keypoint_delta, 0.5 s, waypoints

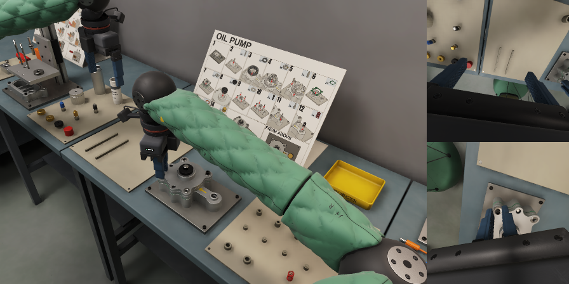R -109 534 581, 0 100 0, 18 0 98, 16. L -282 405 818, -1 100 0, 77 0 -64, 110. Base. Camera 1388, 2 61 79, 100 -3 0

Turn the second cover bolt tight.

R500500500502500510499500491 L498500500503500501503501501 B499500500
